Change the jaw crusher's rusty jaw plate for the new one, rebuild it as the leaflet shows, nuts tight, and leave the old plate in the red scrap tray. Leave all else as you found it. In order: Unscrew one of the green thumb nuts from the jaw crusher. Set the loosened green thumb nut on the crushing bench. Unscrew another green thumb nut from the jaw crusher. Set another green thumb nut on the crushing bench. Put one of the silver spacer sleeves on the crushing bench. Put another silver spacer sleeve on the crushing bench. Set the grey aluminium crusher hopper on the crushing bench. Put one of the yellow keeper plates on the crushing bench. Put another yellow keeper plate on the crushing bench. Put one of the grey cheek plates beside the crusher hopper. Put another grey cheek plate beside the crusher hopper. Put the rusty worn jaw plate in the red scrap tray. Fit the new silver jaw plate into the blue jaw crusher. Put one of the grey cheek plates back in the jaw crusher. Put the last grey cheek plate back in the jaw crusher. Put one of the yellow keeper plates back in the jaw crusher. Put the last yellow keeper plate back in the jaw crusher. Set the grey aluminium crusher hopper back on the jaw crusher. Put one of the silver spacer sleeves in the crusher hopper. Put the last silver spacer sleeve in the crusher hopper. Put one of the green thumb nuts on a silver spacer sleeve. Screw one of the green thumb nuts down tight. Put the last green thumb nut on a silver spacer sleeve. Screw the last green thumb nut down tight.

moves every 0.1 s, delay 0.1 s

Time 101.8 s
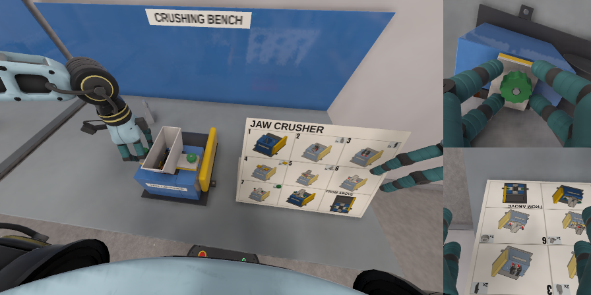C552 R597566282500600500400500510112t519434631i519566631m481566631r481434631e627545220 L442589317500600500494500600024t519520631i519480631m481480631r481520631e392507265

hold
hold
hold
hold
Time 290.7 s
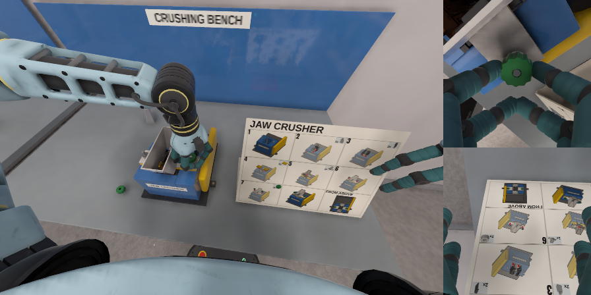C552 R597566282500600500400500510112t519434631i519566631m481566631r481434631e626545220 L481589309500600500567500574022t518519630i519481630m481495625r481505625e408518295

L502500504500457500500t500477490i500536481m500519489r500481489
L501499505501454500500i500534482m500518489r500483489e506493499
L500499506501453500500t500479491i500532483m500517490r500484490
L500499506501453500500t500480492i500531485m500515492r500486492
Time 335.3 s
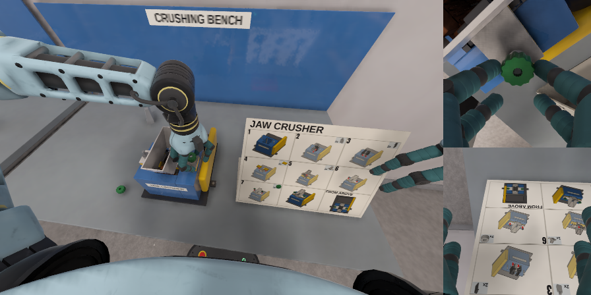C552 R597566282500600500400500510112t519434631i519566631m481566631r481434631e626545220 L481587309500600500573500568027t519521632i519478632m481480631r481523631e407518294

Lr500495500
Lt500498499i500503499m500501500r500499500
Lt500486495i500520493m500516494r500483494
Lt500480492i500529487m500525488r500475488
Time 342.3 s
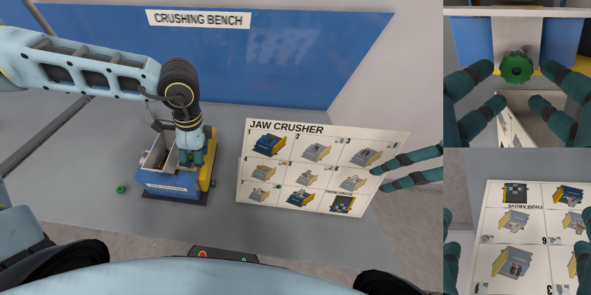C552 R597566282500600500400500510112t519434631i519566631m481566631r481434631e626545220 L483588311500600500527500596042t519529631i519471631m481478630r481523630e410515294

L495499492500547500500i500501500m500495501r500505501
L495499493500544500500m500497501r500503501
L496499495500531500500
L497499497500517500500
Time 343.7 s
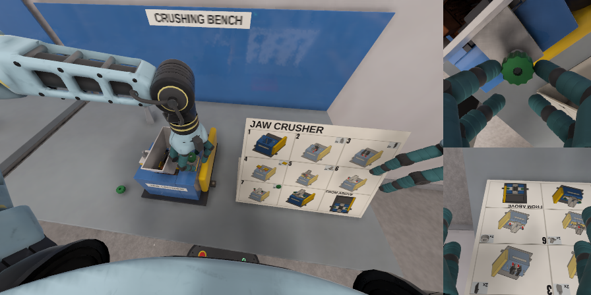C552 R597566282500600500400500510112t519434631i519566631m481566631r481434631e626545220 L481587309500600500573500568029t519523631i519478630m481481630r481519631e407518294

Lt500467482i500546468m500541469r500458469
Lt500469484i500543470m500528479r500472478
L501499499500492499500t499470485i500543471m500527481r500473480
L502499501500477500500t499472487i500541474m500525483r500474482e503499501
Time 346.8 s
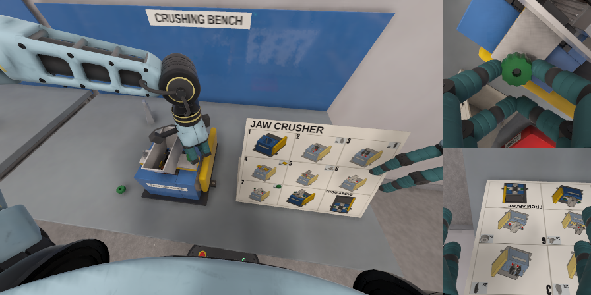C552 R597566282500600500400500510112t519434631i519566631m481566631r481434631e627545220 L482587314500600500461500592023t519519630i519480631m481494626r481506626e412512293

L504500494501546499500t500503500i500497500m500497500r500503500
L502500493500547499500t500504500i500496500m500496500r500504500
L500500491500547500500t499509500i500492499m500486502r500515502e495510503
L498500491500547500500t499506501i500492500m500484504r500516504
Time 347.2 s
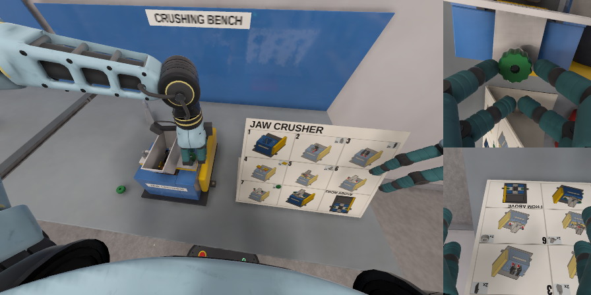C552 R597566282500600500400500510112t519434631i519566631m481566631r481434631e626545220 L483587312501600501513499599034t519524630i519475631m481489627r481511627e410514294

L496500491500547500500i500496500m500485504r500515504
L496500492500547499500i500500501m500490502r500510502e492511502
L495500492500545500500i500501500m500494501r500506501
L496500495500532500500i500501500
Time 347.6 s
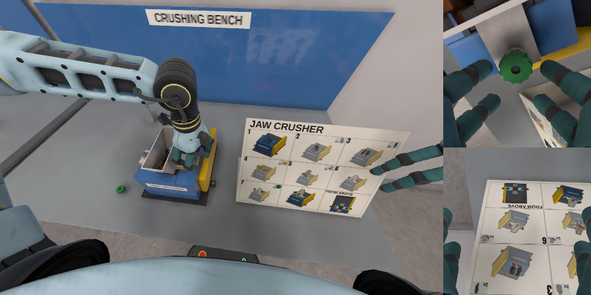C552 R597566282500600500400500510112t519434631i519566631m481566631r481434631e626545220 L482587309501600500563499578041t518528631i519471631m481474630r481526631e408518294

L497500497500517500500
hold
hold
hold
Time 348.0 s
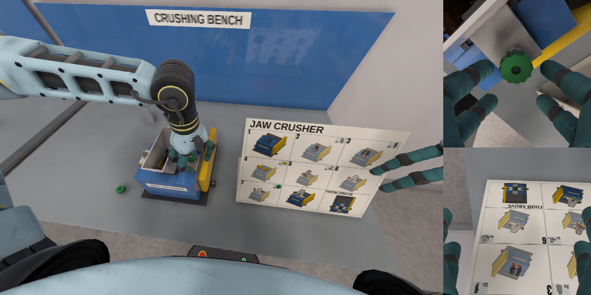C552 R597566282500600500400500510112t519434631i519566631m481566631r481434631e626545220 L482587309501600500574499568041t518528631i519472631m481473631r481527631e407518294

hold
Lt500495500i500511500m500510500r500490500
hold
Lt500495500i500505500m500504500r500495500
Lt500494500m500504500r500496500
hold
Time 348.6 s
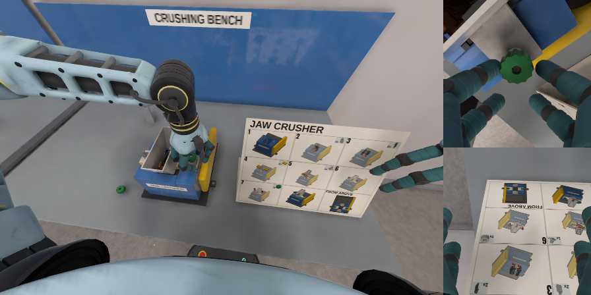C552 R597566282500600500400500510112t519434631i519566631m481566631r481434631e626545220 L482587309501600500573499568029t518523631i519478632m481480631r481520631e407518294

Lt500493497i500514495m500512496r500488496
Lt500484493i500529487m500525488r500474488
Lt500478489i500538480m500532482r500468481
L500499500500492500500t500481491i500533483m500521488r500479487
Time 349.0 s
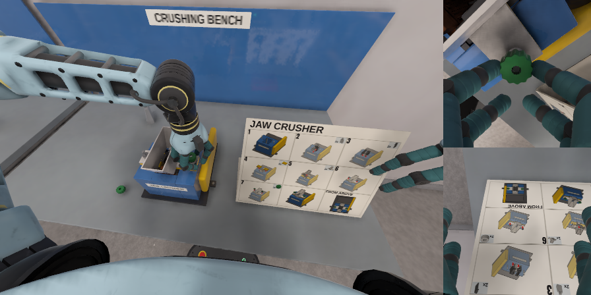C552 R597566282500600500400500510112t519434631i519566631m481566631r481434631e626545220 L482587309501600500573499568022t518518630i519480631m481494626r481506626e407518294

L502499502500478500500t500481492i500532485m500516492r500484491e503497500
L503499503501464500500t500483494i500529487m500514494r500486493
L503498505501457500500t500484494i500528488m500513494r500487494
L502498505501454500500t500485495i500527489m500511495r500488495e506492499
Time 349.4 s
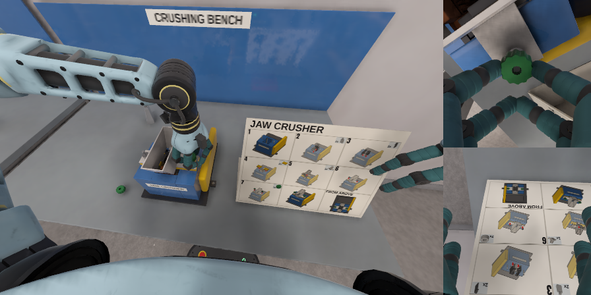C552 R597566282500600500400500510112t519434631i519566631m481566631r481434631e626545220 L482587309501600500553499585022t518519630i519481631m481495627r481506626e409516294

L502498506500453500500t500487496i500524491m500508496r500491496
L501499506500453500500t500489496i500520492m500506497r500493497
L500499507500453500500t500490497i500517494m500503499r500496498e505492498
L498499507501453500500t500492498i500514496m500501500r500499500
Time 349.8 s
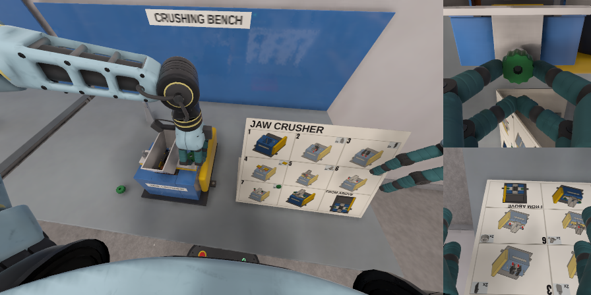C552 R597566282500600500400500510112t519434631i519566631m481566631r481434631e626545220 L483587312501600500502499600022t518520631i519481631m481494627r481506627e411513293

L497499507501453500500t500493498i500512496m500499500r500501500
L497500506500461500500t500494499i500510497m500498501r500502501
L498500503500476500500t500495499i500508497m500496501r500503501
Lt500496499m500496501r500504501
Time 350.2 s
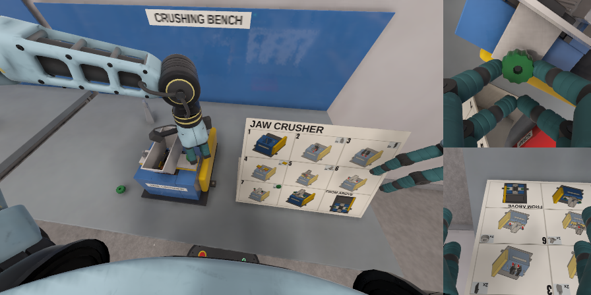C552 R597566282500600500400500510112t519434631i519566631m481566631r481434631e626545220 L483587314500600501454499589023t518520631i519481632m481492628r481508628e412511292

Lt500497499i500507498m500496501r500504501
Li500506498m500497501
Lt500494498i500510497m500501500r500499500
L499500499500503500500i500509497m500503499r500497499
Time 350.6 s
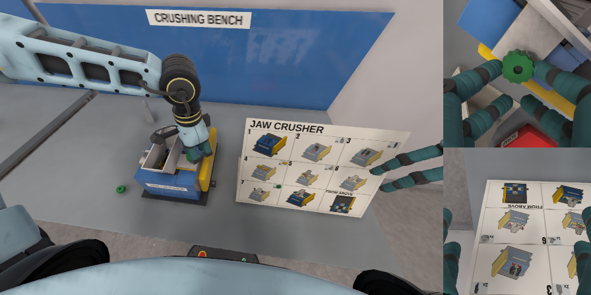C552 R597566282500600500400500510112t519434631i519566631m481566631r481434631e626545220 L483587315500600501449499586024t518520631i519481631m481488629r481511629e412510292

L500499497500515500500t500498499i500503499m500501499r500499499e497506503
L501499495500529500500t500502500i500499500m500498500r500502500
L501499493500540500500t500504500i500497500m500495501r500505501
L500499493500545500500t500505500i500495500m500493501r500507501e495510504
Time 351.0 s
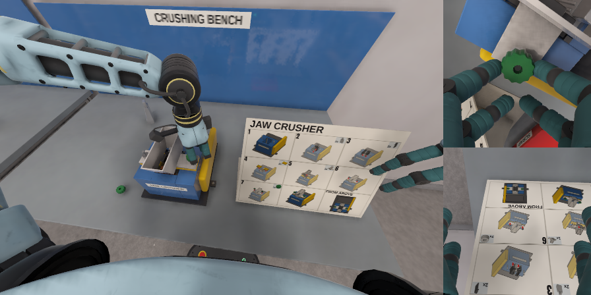C552 R597566282500600500400500510112t519434631i519566631m481566631r481434631e626545220 L483587313500600501473499596028t518522631i519479631m481488629r481511629e411512293

L499500492500547499500t500508501i500491500m500487502r500514502
L498500492500547499500t500505501i500493500m500487502r500513502
L497500491500547500500t500502500i500496499r500511501e493510503
L497500492500547500500m500494501
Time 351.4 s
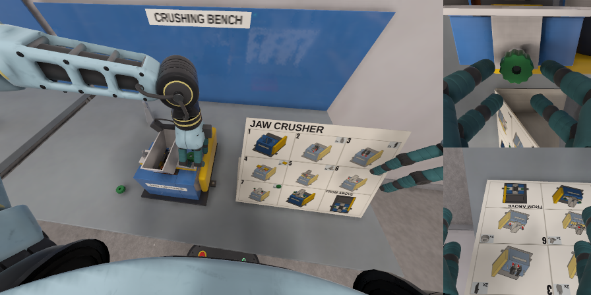C552 R597566282500600500400500510112t519434631i519566631m481566631r481434631e626545220 L483587311501600500527499596041t518529632i519471631m481475631r481524631e409515294

L496501492500547500500
L495501493500544500500i500501500m500498500
L496500495500531500500
L498500497500517500500
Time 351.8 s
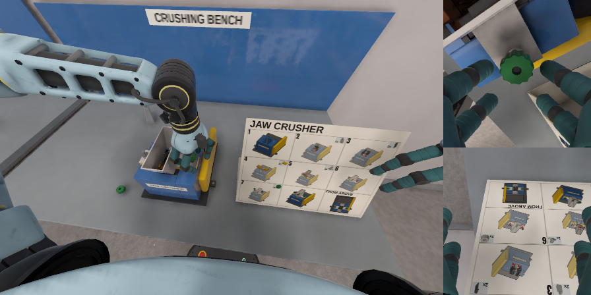C552 R597566282500600500400500510112t519434631i519566631m481566631r481434631e626545220 L482587309501600500570499572040t518528631i519472631m481473631r481527631e407518294

hold
L499500499
Le498504501
hold
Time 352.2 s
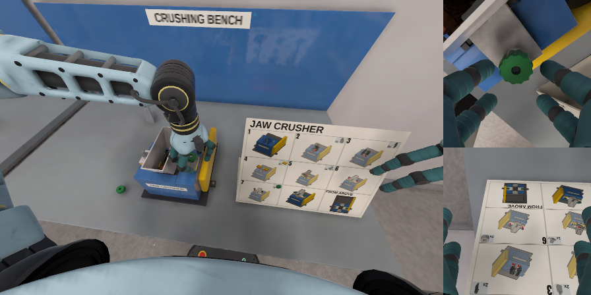C552 R597566282500600500400500510112t519434631i519566631m481566631r481434631e626545220 L482587309501600500574499568040t518528631i519472631m481472631r481527631e407518294

hold
hold
Lt500490500i500510500m500510500r500490500
Lt500491498i500513497m500513497r500487497
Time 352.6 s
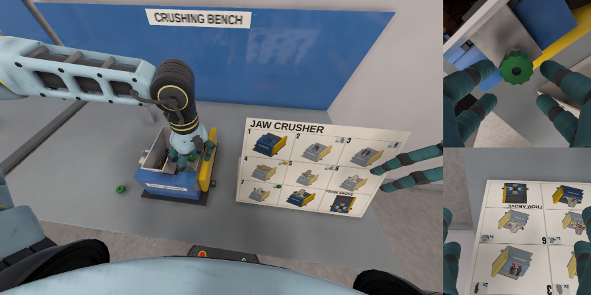C552 R597566282500600500400500510112t519434631i519566631m481566631r481434631e626545220 L481587309501600500574499568037t518526631i519474631m481474631r481526631e407519295

Lt500496500i500503500m500504500r500497500
Lm500504500r500497501
Lt500488496i500518494m500515495r500485495
Lt500475489i500537481m500534482r500466482
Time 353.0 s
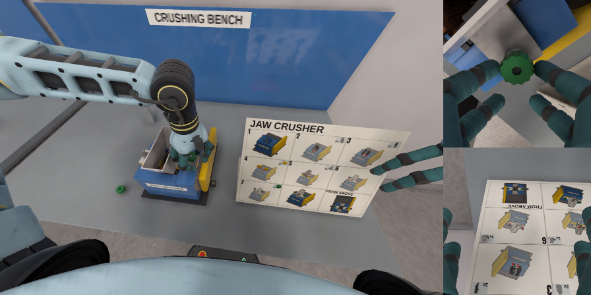C552 R597566282500600500400500510112t519434631i519566631m481566631r481434631e626545220 L481587309501600500574499568026t518521631i519478631m481484630r481517630e407519295

Lt500467481i500547467m500542468r500458468
Lt500471484i500544471m500528479r500472479
L500499500500492500500t500472486i500542474m500525483r500476483
L502498502500477500500t500474488i500539477m500522486r500478486
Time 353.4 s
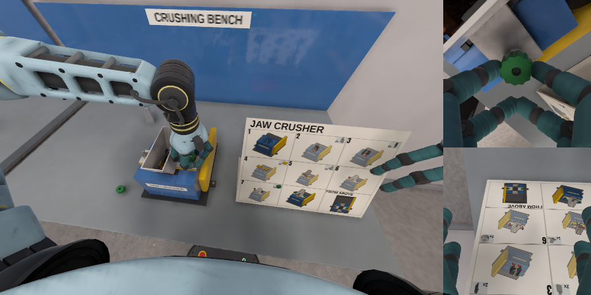C552 R597566282500600500400500510112t519434631i519566631m481566631r481434631e626545220 L482587309501600500572500569022t518518629i519480630m481495625r481505625e407518294

L503498504501464500500t501476489i500538478m500521487r500479487e505493500
L503498505501456499500t501476490i500537480m500520488r500480488
L502498506501454499500t500478491i500536481m500519489r500482489
L501499506501453500500i500534482m500518489r500483490
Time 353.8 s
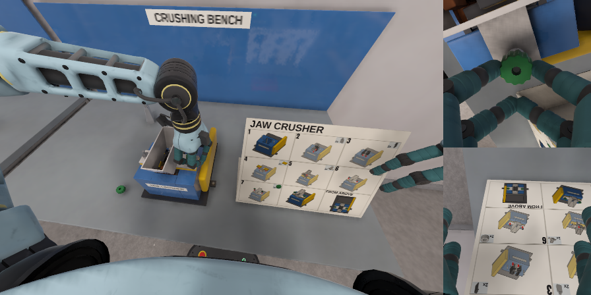C552 R597566282500600500400500510112t519434631i519566631m481566631r481434631e626545220 L483587311501600500535499594022t519518630i519480630m481495626r481505626e409516294

L500499507500453500500t500480492i500532484m500516491r500485491e506492498
L498499507500453500500t500481493i500530486m500513493r500487493
L497499507500454500500t500483493i500528487m500512493r500488494
L496499506500454500500t500483494i500527488m500511494r500489495e504492497
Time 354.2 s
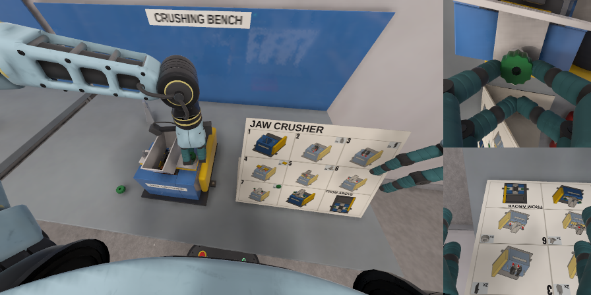C552 R597566282500600500400500510112t519434631i519566631m481566631r481434631e626545220 L483587313501600501481499598023t519518630i519480630m481495626r481506626e411513293

L496499505500461500500t500484494i500526489m500510495r500491495
Lt500485495i500525490m500509496r500491496
L498500501501489500500t500486495i500524490m500508496r500492496
Lm500507496r500493496
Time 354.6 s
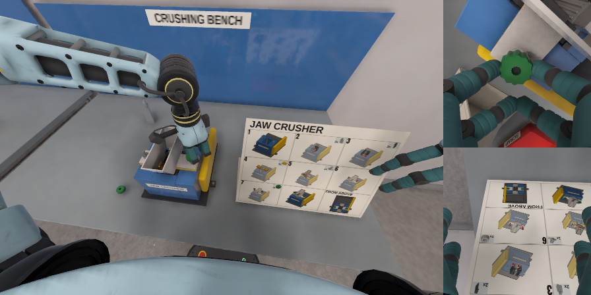C552 R597566282500600500400500510112t519434631i519566631m481566631r481434631e626545220 L482587315501600501450499586023t519519630i519480631m481494627r481506626e411511292

Lt500487496i500522491m500506497r500494497
L499500499500500500500i500522492
L499500499500503500500t500491497i500516494m500504498r500496498
L500499497500515500500t500497499i500506498m500501499r500499499
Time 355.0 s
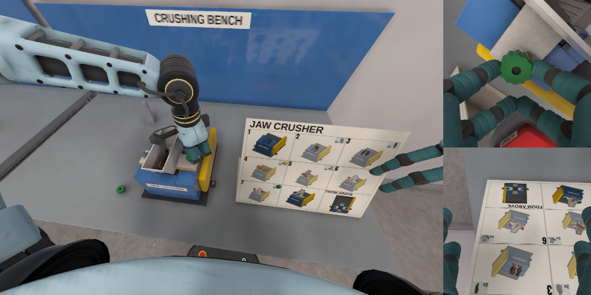C552 R597566282500600500400500510112t519434631i519566631m481566631r481434631e626545220 L482587315500600501449499586024t519519630i519479631m481494627r481506626e411511292

L501499495500530500500t500501500i500499500m500499500r500501500e498507504
L501499493500541500500t500503500i500497500m500497500r500503500
L500499492500545500500t500505500i500495500m500495501r500505501
L500500491500546500500t500509500i500491500m500485503r500515503e495510504
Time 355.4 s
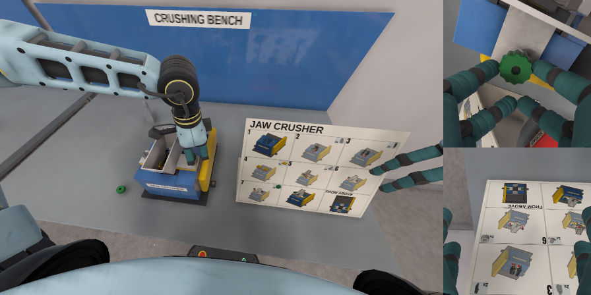C552 R597566282500600500400500510112t519434631i519566631m481566631r481434631e626545220 L483587313501600501487499599030t519522631i519476631m481491627r481509627e410513293

L499500491500547500500t500506500i500494500m500483503r500516503
L498500491500547500500i500498500m500485503r500514503
L497499492500547500500r500509502e494510502
L496499492500546500500m500495501
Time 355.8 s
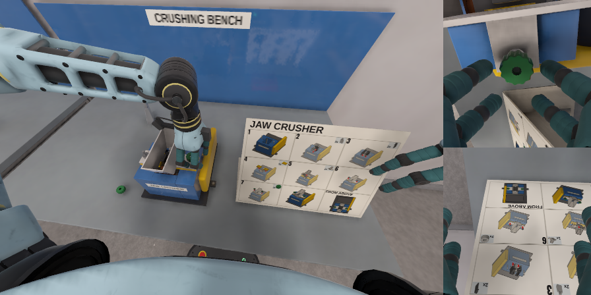C552 R597566282500600500400500510112t519434631i519566631m481566631r481434631e626545220 L482587310501600501540499592041t519528631i519471631m481475630r481525630e409516294

L496500493500544500500r500503501
L497500495500531500500
L498500497500517500500
Lr500501500
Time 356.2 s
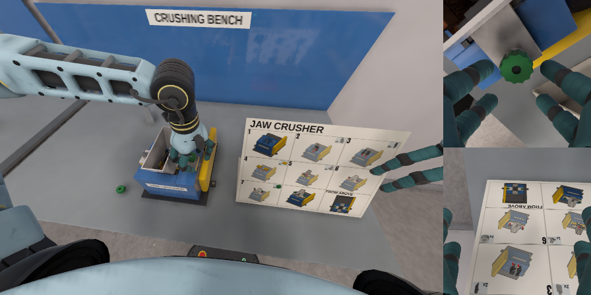C552 R597566282500600500400500510112t519434631i519566631m481566631r481434631e626545220 L482587309501600500572499569041t519528631i519472631m481473631r481527631e407518294

hold
Lm500499500
hold
Lt500490500i500511500m500510500r500490500
Lt500492499i500513497m500513497r500487497
Lt500497500i500503500m500503500r500496500
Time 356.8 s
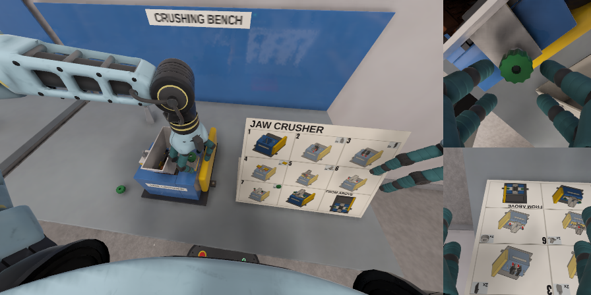C552 R597566282500600500400500510112t519434631i519566631m481566631r481434631e626545220 L482587309501600500573499568032t519523631i519476631m481476631r481524631e407518294

Lt500496500i500501500m500504500r500496500
Lt500489496i500517494m500515495r500484494
Lt500476489i500536481m500534482r500466481
Lt500470483i500546468m500542470r500458469
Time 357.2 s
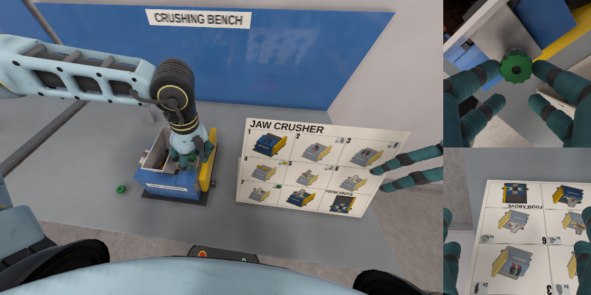C552 R597566282500600500400500510112t519434631i519566631m481566631r481434631e626545220 L482587309501600500573499568023t519519630i519480630m481488628r481512628e407518294

Lt500473486i500543472m500528480r500473480
L500500500500492500500t500474488i500542474m500525483r500475484e500502502
L501500502500478500500t500476489i500540476m500523485r500477486
L502500504500464500500t500477490i500538478m500521486r500479487
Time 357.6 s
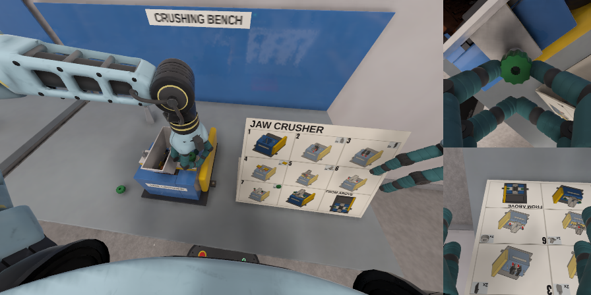C552 R597566282500600500400500510112t519434631i519566631m481566631r481434631e626545220 L482587309501600500570499571021t519517629i519480630m481495625r481505625e408518295

L503500506500457500500t500478491i500536480m500520488r500481488e506493500
L503500506500454500500t500480491i500534482m500518489r500483489
L501500506500454500500t500481492i500533483m500517490r500484490
L500499507500453500500t500482493i500531485m500515492r500486492e505492498
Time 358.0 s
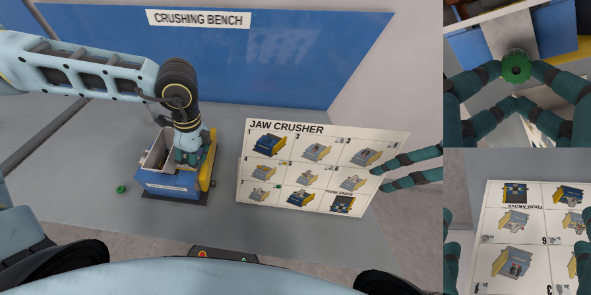C552 R597566282500600500400500510112t519434631i519566631m481566631r481434631e626545220 L483587311501600500529499596021t519518629i519480630m481494626r481505626e410515294

L499499507501453500500t500483493i500530486m500514492r500487493
L498499507501453500500t500483494i500529487m500514493
L497499507501453500500t500484494i500528487m500513493r500488494e503492497
L497499505500461499500i500528488m500512494r500489494
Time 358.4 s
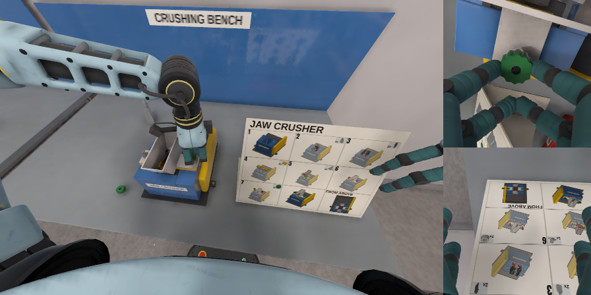C552 R597566282500600500400500510112t519434631i519566631m481566631r481434631e626545220 L483587314500600501475499597022t519518630i519480630m481494626r481505626e411512293

L498499503500476500500t499485495i500526489m500511495r500490495
Lt499486495i500525489m500510495r500491495
Li500524490m500509496r500492496
Lt500487496i500523491m500508496r500493497
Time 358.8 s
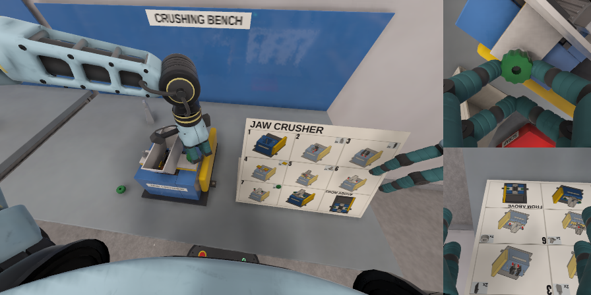C552 R597566282500600500400500510112t519434631i519566631m481566631r481434631e626545220 L483587315500600501449499586022t518518630i519480631m481494627r481505626e412512293

Lt500488496i500522491m500507496r500494497
Li500521492m500506497r500495497
L500498500t500489497i500520493m500505498r500495498
L500496500i500519493r500496498
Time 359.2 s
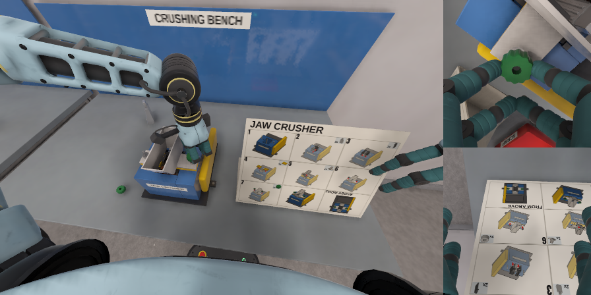C552 R597566282500600500400500510112t519434631i519566631m481566631r481434631e626545220 L483587315500600501449499586022t518518630i519480631m481494627r481506627e412511293

L500494500t500490497m500504498
L499493500t500491497i500518494m500503499r500497499
L499493499t500492497i500516494m500501499r500499499
L499493499t500493498i500515495r500501500
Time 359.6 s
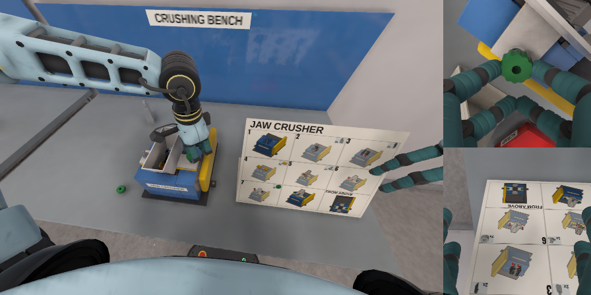C552 R597566282500600500400500510112t519434631i519566631m481566631r481434631e626545220 L483585315500600501449499586023t519519631i519480631m481493627r481506627e412511292

L499493499i500514495m500499500
L499494500m500501500
L498494500t500491497i500516494m500502499r500498499
L498494500i500517494m500503499r500497499
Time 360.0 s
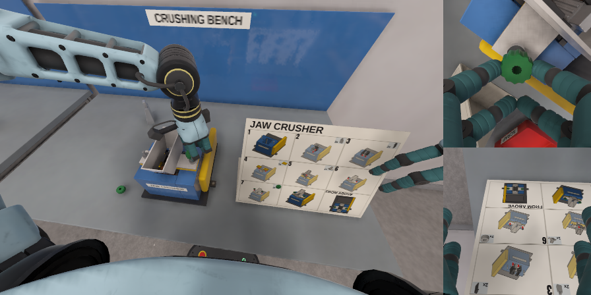C552 R597566282500600500400500510112t519434631i519566631m481566631r481434631e626545220 L483583315500600501449499586023t519519631i519480631m481492627r481507627e411510292

L499495499
L499497499
Li500516494
hold
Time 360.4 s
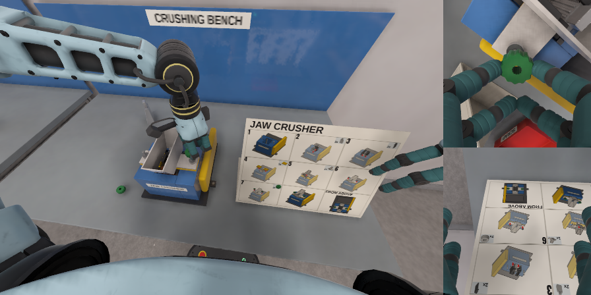C552 R597566282500600500400500510112t519434631i519566631m481566631r481434631e626545220 L482582315500600501449499586023t519519631i519480631m481493627r481507627e411510291

hold
L500492499500502499500t500492498i500515495m500501500r500499500
L500483499500505499500
L498472500500509500500
L492467500500513500500i500514496m500500499r500499500e492499493
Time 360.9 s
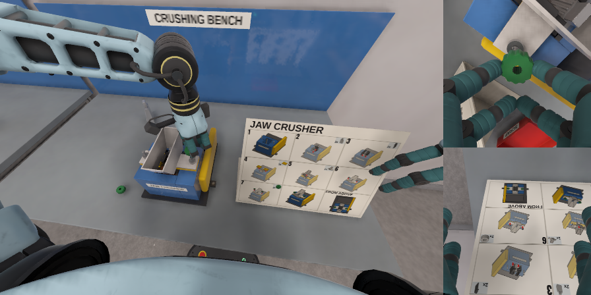C552 R597566282500600500400500510112t519434631i519566631m481566631r481434631e626545220 L482577315500600501453499588023t519519631i519481631m481493628r481507627e411509290

L479470501500514500500t500493498i500512496m500499500r500501500
L465477502500515500500t500494498i500511496m500498500r500502500
L454486503500514500500
L448493503500514500500t500493498e462521480
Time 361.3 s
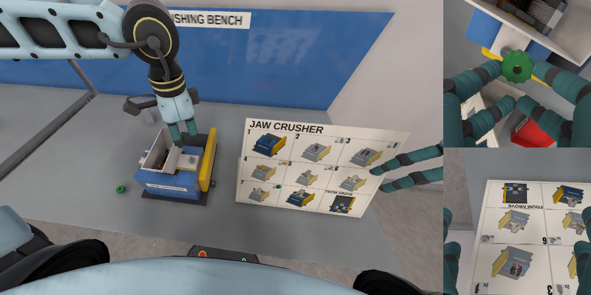C552 R597566282500600500400500510112t519434631i519566631m481566631r481434631e626545220 L473569316501600501469499595023t519520631i519481631m481491627r481508627e402511285

L446496503500513501500t500491497i499514495m500503499r500497499
L444499503500513501500t500489496i499517494m500506498r500494498
L444500503500512501500t500488496i499518493m500507497r500493497
L443502503500512501500i499518493m500505498r500495498
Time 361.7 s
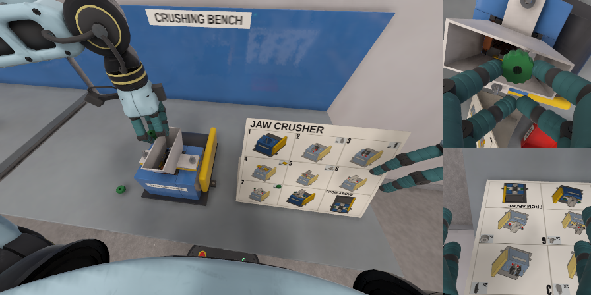C552 R597566282500600500400500510112t519434631i519566631m481566631r481434631e626545220 L455568318502600501483499599023t519519631i519481631m481493627r481506627e390519277

L443503503500512501500t500490496i499517493m500504498r500497498e472531477
L444503504500513501500t500490497i499517494m500503499r500497499
L444502505500513502500
L445502505500513502500
